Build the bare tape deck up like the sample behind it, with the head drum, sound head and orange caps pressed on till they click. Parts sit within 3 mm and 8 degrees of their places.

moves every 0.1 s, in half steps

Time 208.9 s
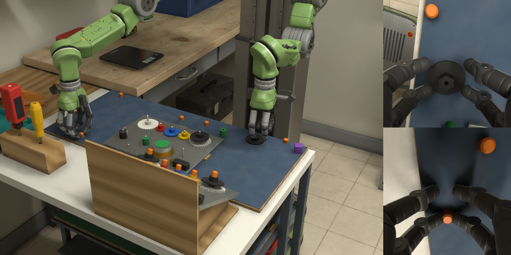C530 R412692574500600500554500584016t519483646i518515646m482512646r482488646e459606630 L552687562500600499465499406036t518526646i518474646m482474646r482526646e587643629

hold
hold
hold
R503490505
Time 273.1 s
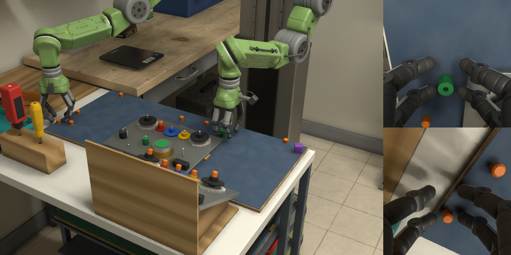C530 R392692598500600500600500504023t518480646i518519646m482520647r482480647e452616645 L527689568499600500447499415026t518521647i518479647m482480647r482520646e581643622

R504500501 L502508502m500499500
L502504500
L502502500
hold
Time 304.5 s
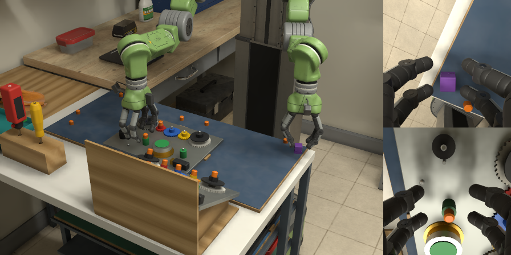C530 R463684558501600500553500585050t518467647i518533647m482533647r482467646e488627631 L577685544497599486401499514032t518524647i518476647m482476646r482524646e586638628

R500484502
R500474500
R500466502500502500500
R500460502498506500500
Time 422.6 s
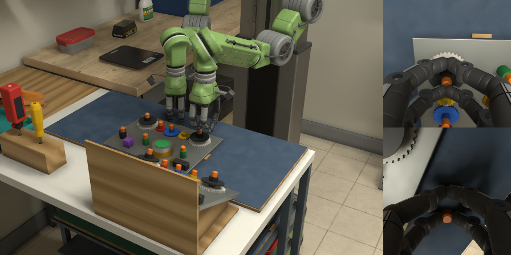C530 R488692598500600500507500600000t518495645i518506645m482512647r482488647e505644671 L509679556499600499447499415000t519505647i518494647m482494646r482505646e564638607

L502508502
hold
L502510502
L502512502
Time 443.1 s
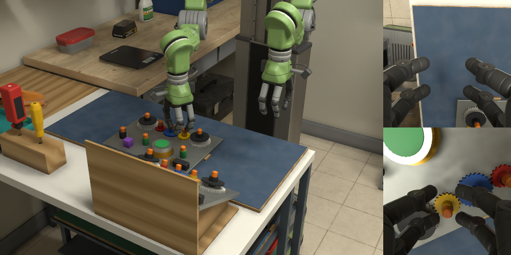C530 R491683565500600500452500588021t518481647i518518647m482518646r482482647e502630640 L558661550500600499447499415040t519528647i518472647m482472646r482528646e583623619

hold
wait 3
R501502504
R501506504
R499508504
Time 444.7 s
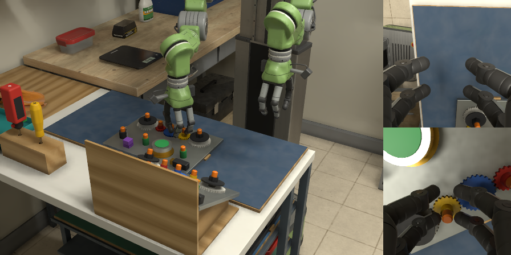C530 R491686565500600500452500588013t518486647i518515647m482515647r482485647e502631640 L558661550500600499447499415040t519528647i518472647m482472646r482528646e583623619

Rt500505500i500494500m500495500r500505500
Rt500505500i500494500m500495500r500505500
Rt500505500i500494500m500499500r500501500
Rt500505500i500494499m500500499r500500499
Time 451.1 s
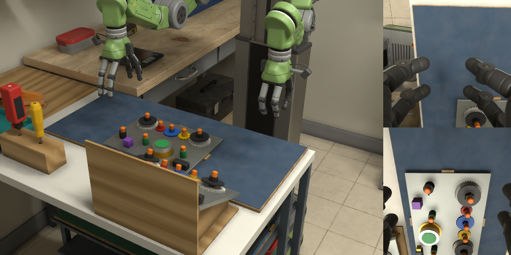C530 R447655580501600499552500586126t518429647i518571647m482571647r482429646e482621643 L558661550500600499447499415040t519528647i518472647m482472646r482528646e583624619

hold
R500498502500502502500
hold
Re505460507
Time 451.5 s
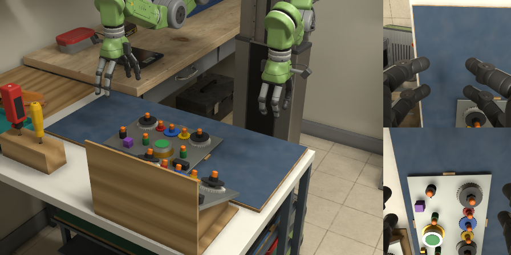C530 R446654580500600499554501584126t518429647i518571647m482571647r482429646e482620643 L558661550500600499447499415040t519528647i518472647m482472646r482528646e583624619

hold
hold
hold
hold
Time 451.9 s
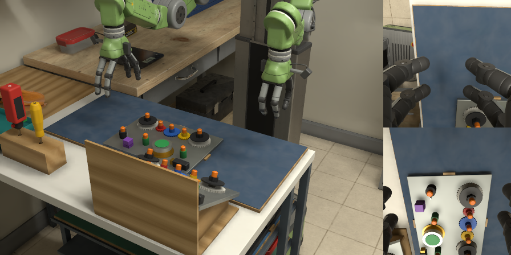C530 R446654580500600499554501584126t518429647i518571647m482571647r482429646e482620643 L558661550500600499447499415040t519528647i518472647m482472646r482528646e583624619

hold
hold
hold
hold
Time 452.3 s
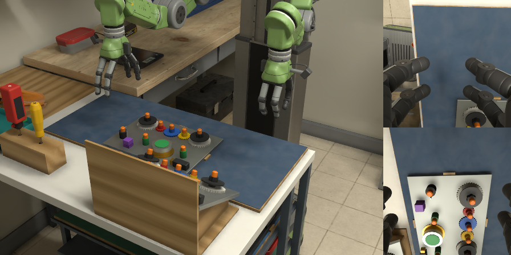C530 R446654580500600499553501584126t518429647i518571647m482571647r482429646e482620643 L558661550500600499447499415040t519528647i518472647m482472646r482528646e583624619

done
